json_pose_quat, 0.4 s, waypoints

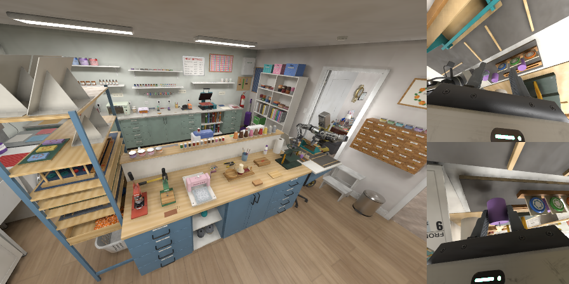R 623 119 67, 56 37 -74, -55 83 0, 39. L 493 265 210, 18 -17 -97, 58 81 -4, 51. Base. Camera 2382 1673 1199, -23 -84 -49, -97 24 5
{"right": {"position": [0.623, 0.119, 0.067], "rotation": [0.344, -0.269, 0.894, 0.102], "gripper": 0.039}, "left": {"position": [0.493, 0.265, 0.210], "rotation": [0.112, 0.299, 0.946, -0.057], "gripper": 0.051}, "base": [0.000, 0.000, 0.000]}

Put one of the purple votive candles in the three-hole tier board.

{"right": {"position": [0.567, 0.122, 0.214], "rotation": [0.339, -0.297, 0.886, 0.113], "gripper": 0.029}}
